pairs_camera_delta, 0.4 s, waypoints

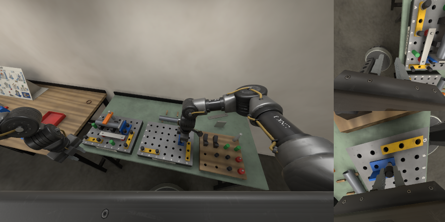R 107 182 736, 0 63 78, -19 77 -61, 22. L -449 224 570, 0 63 78, 42 -71 57, 32. Base. Head 0 51. Camera 811, 0 -63 -78

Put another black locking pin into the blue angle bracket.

R: position x=-3 y=+3 z=+4 grip=-13 | L: position x=+0 y=+0 z=+0 | base forward=+0 left=+0 turn_left=+0.0
